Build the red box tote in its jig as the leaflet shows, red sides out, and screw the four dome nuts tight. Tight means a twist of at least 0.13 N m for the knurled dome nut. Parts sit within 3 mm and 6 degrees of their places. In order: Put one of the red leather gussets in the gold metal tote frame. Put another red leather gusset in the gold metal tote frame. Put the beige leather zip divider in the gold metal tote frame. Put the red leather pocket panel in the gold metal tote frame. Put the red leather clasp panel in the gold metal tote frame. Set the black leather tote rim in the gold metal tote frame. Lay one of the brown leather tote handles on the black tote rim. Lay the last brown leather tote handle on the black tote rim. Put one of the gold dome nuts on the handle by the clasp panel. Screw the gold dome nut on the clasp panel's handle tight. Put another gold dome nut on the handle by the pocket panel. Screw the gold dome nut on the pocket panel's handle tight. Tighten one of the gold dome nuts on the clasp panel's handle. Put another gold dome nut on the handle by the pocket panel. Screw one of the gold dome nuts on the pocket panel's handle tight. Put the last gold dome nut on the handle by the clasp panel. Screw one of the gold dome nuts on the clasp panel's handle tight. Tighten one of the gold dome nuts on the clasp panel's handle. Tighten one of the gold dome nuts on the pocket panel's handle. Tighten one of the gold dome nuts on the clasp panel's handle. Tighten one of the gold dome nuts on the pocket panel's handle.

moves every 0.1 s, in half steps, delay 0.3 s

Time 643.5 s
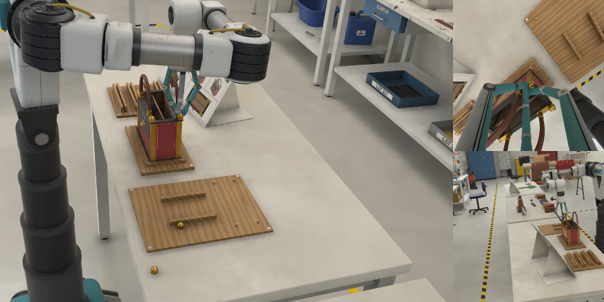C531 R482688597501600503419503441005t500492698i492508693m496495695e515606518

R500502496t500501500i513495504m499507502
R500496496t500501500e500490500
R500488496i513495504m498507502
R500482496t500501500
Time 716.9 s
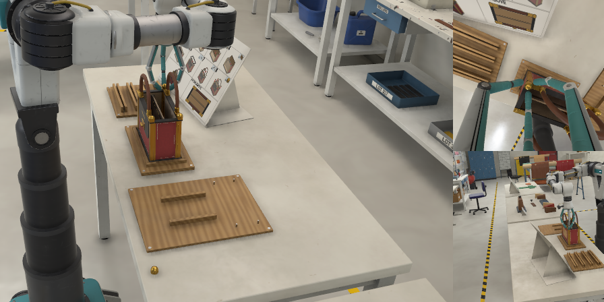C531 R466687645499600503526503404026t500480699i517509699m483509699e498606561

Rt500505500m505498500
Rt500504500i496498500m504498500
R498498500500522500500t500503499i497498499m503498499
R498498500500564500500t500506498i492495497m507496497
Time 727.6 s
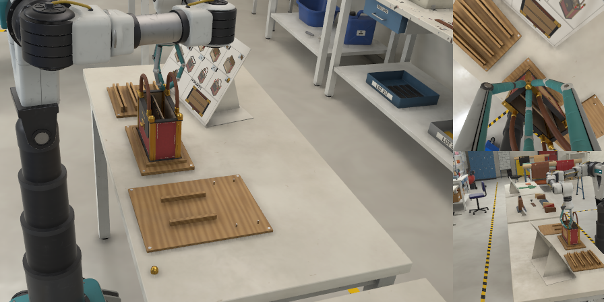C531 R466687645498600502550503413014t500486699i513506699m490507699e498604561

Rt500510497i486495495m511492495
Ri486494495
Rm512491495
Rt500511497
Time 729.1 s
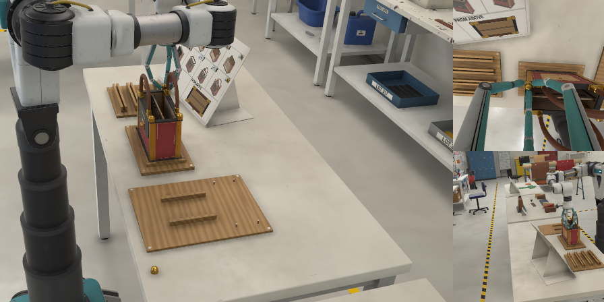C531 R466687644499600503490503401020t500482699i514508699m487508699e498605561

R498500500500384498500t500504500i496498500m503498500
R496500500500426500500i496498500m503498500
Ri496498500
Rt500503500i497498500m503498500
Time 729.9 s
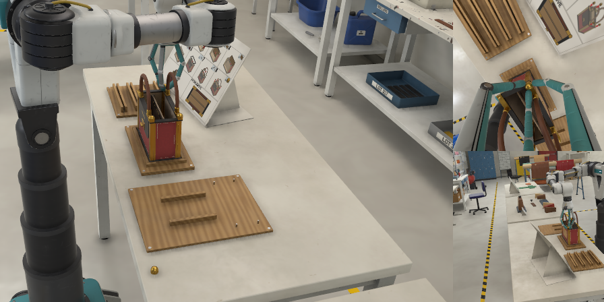C531 R465687646497600501577503436017t500486699i513508700m488508699e498604561

R498498500500634500500t500505498m505498498
R498498500500638500500t500506498i492496497m505497498
R498498500500616500500t500503499i496498499m503499499
R498498500500576500500t500500501i501500500m499500500
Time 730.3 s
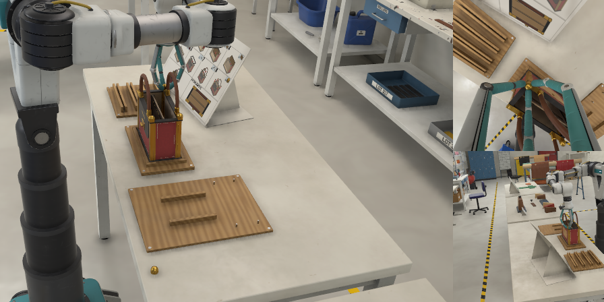C531 R466687645498600503533503406014t500486699i512507699m489506698e498605561

Rt500499500i501501500m499501500
Rt500498500i502501500m498501500
R498498498500480498500t500498499i502502500m498501500
R498498500500436498500t500497500i503502500m497501500
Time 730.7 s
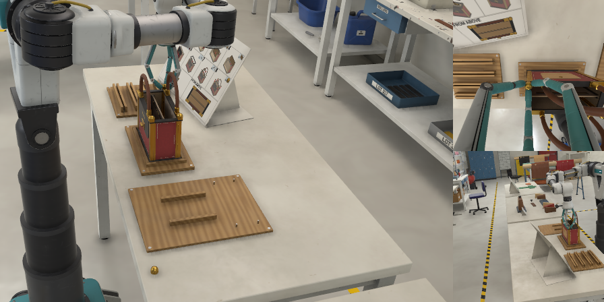C531 R467687643500600503475503403015t500485699i513507699m489506698e498605561

R496498500500396498500t500498500m498501500
R496498500500372500500t500498500m498502500
R496498500498364500500i501501501m498502501
R498498500500362500500t500498501m498502501
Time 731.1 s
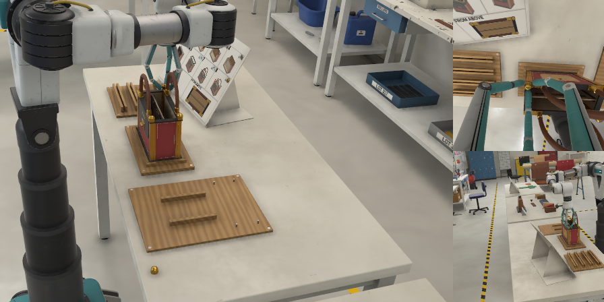C531 R467687644500600503490503401022t500482699i516509699m486508698e498605561

R498498500500384500500t500503501i497498501m502499501
R498498500500426500500i495497500
Rt500505500i495497500m504498500
Rt500501500i498499500m501499500
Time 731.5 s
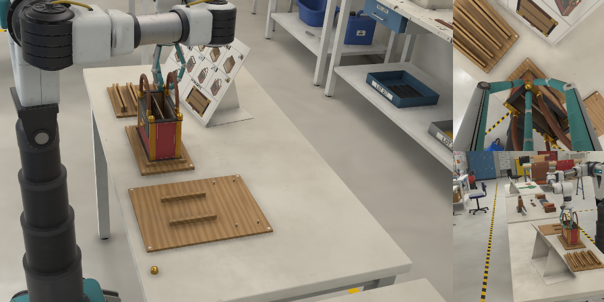C531 R465687645498600502560503420026t500480699i517510700m484510699e498604561

R496498500500522500500t500505498i493496497m506496498
R496498500500564500500t500507497i491495496m508495497
R496498500500602500500t500505498i493496497m506497498
R496498500500626500500t500506499i491496497m505497498
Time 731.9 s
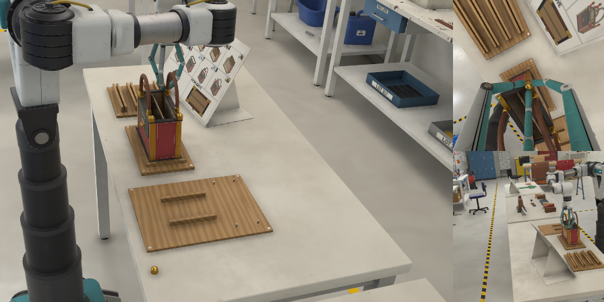C531 R465687646497600501577503436018t500484700i513507700m487508699e498604561

R498498500500634500500i489496497m506495498
R498498500500638500500t500508498i488495496m508494497
R498498500500616500500t500504498i494497498m504497498
R498498500500576500500t500500499i501500500m500501500
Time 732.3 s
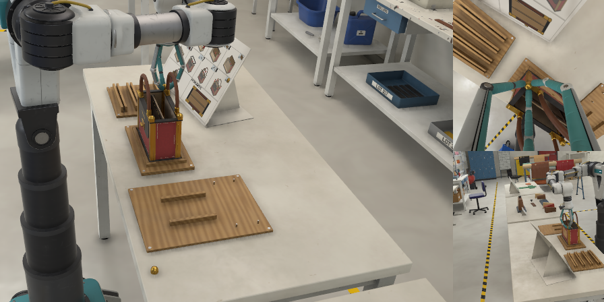C531 R466687645498600503533503406014t500486699i512506699m490507698e498604561

Rt500499500i502501500m499501500
Rt500498500i502501500m499501500
R498498500500480500500t500498500i502502500m498501500
R498498500500436498500t500497500i503502500m498501500
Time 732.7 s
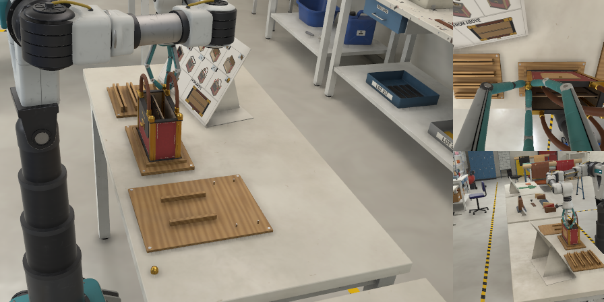C531 R467687643500600503475503403015t500485699i513506699m489507699e498605561

R496500500500396498500i504502500m497502500
R496500500500372498500t500498500i503502500m496502500
R496500500500364500500t500498500
R498498500500362500500
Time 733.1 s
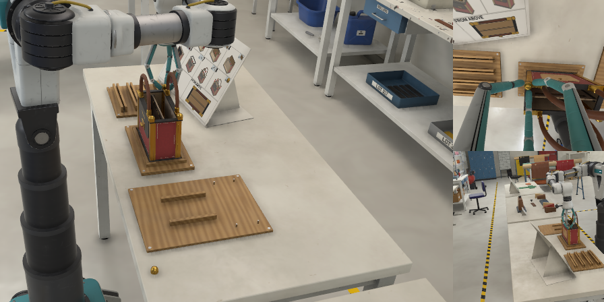C531 R467687644500600503490503401021t500482699i516508699m487509699e498605561

R498498500500384500500t500504501i495498500m503498501
R498498500500426500500t500504501m503498501
Rt500504500
Ri499500500
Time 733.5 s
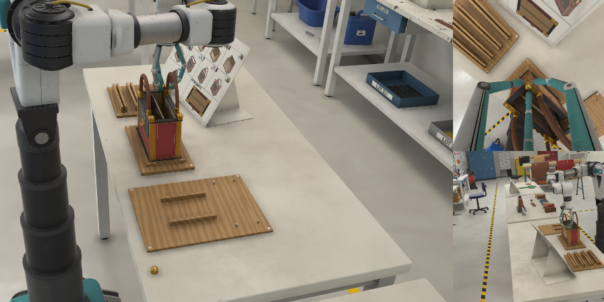C531 R465687645498600502560503420027t500480699i518510700m483510699e498604561

R498498500500522500500t500506498i494497498m506496498
R496498500500564500500t500509497i489494496m511493496
R496498500500604500500t500507498i491495497m508495497
R496498500500626500500i493496497m504497498
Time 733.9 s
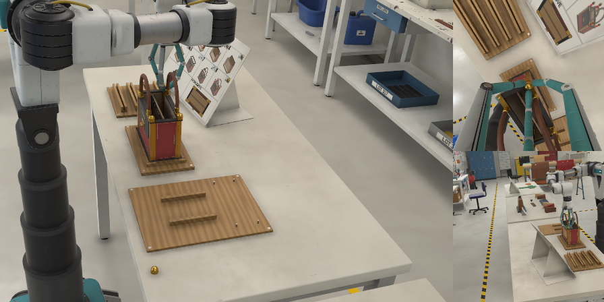C531 R465687646497600502577503436019t500485699i514508700m486508700e498604561

R498498500500634500500t500507498i491495497m505496498
R498498500500636500500t500508497i490494496m507495497
R498498500500614500500t500509497i489494496m508494497e500512500
R498498500500574500500t500511497i487493495m510494496
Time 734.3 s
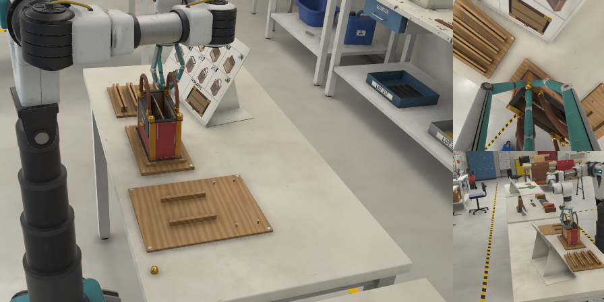C531 R466687645498600503533503406013t500486699i512507699m490506698e498604561

Rt500509497i489494496m509495496
Rt500508498i491494497m507496498
Rt500508497i491494496m508495497
Rt500510497i489493496m509494496
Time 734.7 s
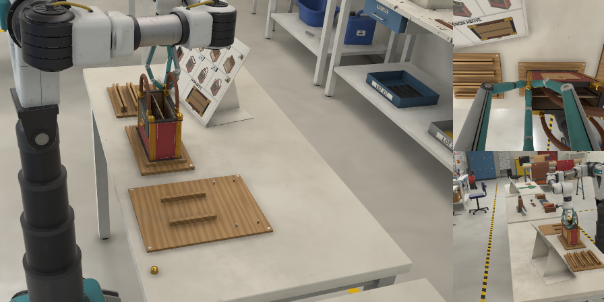C531 R467688643500600503475503403013t500487699i511507699m490506698e498605561

Rt500506498i493496497m505497497
Rt500502499i498499499m502499499
R498498498500502500500t500499500i501500500m499500500
Rt500499500i501501500m499501500
R498498498500496500500t500498500i502501500m498501500
R498498500500458500500t500498500m498501500
R498498500500416498500t500496500i504502500m497502500
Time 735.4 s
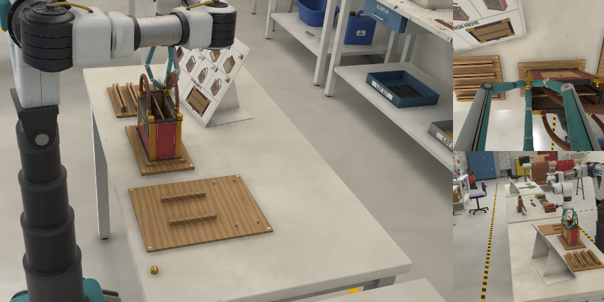C531 R467688643500600503473503404015t500486699i512507699m489506698e498606561

R496498500500382498500
R496498500500366498500m497502500
R496498500498362500500m497501501
R498498500500366500500t500502500i498499500m500500501
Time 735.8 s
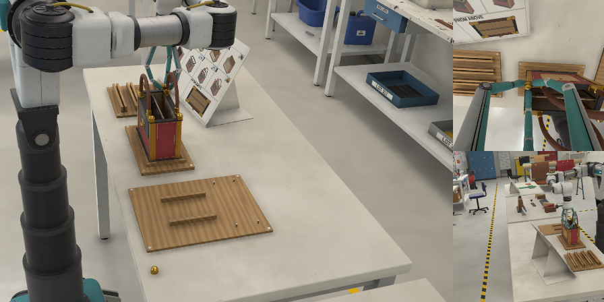C531 R467687644499600503490503401020t500483699i515508699m487508698e498606561

R498498500500404500500t500504501i497498501m502498501
R498498500500446500500m504498500
Rt500504500i496498500m504498500
R496498500500502500500t500503499i496498499m504498499
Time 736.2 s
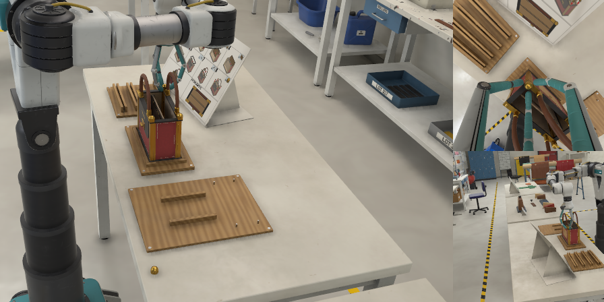C531 R465687645498600502560503420026t500481699i517510699m483509699e498605561

R496498502500544500500t500508497i491495496m509495497
R496498500500586500500t500509497i488493495m510494496
R498498500500618500500t500507498i490494496m507495497
R498498500500632500500t500508498i489494496m508495497
